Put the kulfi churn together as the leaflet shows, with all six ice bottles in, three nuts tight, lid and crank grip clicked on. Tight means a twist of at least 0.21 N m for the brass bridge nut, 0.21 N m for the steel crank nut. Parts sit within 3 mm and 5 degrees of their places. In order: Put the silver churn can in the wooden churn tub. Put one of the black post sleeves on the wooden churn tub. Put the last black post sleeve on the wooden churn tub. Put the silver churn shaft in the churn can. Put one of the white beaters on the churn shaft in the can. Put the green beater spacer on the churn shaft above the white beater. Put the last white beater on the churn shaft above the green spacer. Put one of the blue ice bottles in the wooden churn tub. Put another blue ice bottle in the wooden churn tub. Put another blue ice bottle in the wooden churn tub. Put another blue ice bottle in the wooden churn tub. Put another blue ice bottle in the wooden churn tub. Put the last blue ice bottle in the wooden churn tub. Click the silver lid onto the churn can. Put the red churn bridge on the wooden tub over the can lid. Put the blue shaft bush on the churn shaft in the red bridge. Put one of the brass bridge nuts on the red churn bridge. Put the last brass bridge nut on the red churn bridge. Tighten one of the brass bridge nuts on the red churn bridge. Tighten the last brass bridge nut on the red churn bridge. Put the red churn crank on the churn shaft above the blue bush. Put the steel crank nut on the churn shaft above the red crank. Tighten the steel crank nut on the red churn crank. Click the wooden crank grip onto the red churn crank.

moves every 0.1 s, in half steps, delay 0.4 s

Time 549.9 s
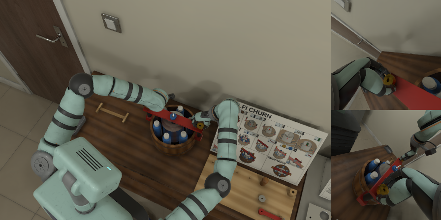C560 R525786397500600498407501538023t512522604i518557605m504557605e534756322 L467787423497600499561501421023t513479604i518443606m503444605e418705395

R498496499502606501500t503518495i499487496m500494498 L496498499499606498500t500483495i500513496
R498496499501606502500t503515496i499489497m500495498 L498498499498606499500t500486496i499511497m500505499
R499498498500606500500t503513497i499491498m501496499 L498498499498606501500t500488497i499510497m500504499e421544521
R499498498499606498500t504511497i499492498 L497498497499606498500t500489497i499509498
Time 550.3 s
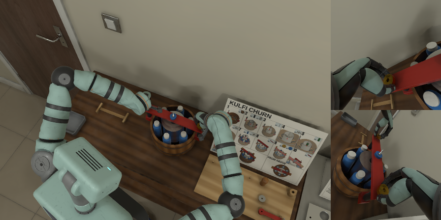C560 R525786397500600498462502592022t512522604i518557605m503557605e544757306 L467787424496600500488500401022t513478604i518443605m503444605e400708405

R499498498499604498500t503510498m500497499 L497498497499604498500e457552517
R500498500499604498500t503511498m500496499 L498498499499602498500t500488497i500511497
R500496500499602498500t503513497i499490498 L498498501498598499500t500486496i500513496m501506498
R499496498499580498500t503515496i499490497 L498498501497578497500
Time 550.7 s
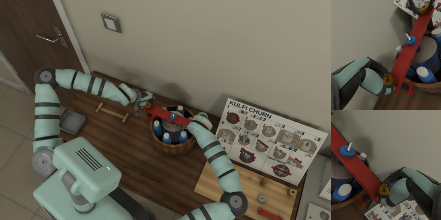C560 R526787397498600499541502591023t512521604i518557606m503557605e545747305 L467787424497600503420499440023t513479604i518442605m503444605e379718412

R499496498499552498500 L499498498497554497500t500485496
R499496496499540498500t503514497 L499496498500540500500t500484496
R499496496499536498500 L499496498500536500500i498513496
R499496496498536499500 L499498496498536501500
